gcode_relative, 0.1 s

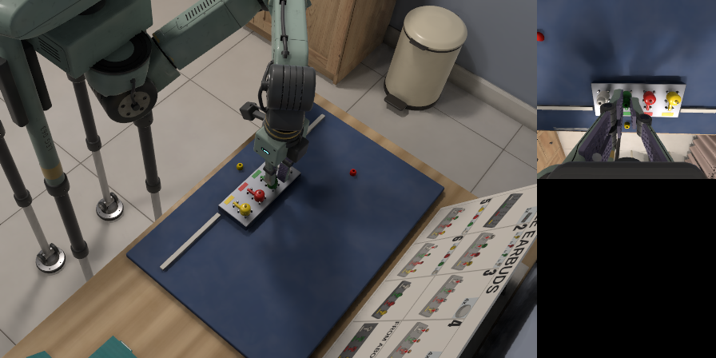R 587 33 70, -5 3 -100, -2 -100 -3, 10. Base. Camera 932 -541 1006, -30 49 -82, 78 62 8

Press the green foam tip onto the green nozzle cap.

G91 G1 X0.0 Y0.1 Z-1.3 A0.0 B0.0 C0.0 S7.4
